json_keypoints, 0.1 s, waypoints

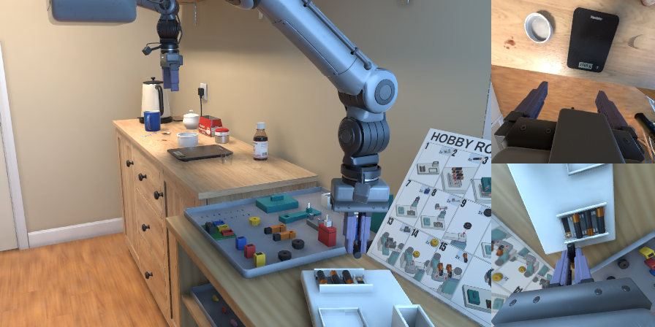R 371 -570 79, 0 1 -100, -89 45 0, 12. L 319 473 283, 0 0 -100, 0 -100 0, 94. Base. Camera -132 -1178 441, 40 88 -26, 91 -42 0
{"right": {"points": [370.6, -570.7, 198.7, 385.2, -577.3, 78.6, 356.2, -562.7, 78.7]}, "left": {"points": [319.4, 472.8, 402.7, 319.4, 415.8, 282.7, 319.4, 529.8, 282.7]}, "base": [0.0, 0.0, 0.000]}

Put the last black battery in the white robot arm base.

{"right": {"points": [355.3, -610.4, 189.6, 364.7, -613.9, 69.6, 346.1, -605.6, 69.6]}, "left": {"points": [319.5, 472.9, 402.1, 319.5, 415.9, 282.1, 319.5, 529.9, 282.1]}, "base": [-0.3, -0.2, 0.000]}
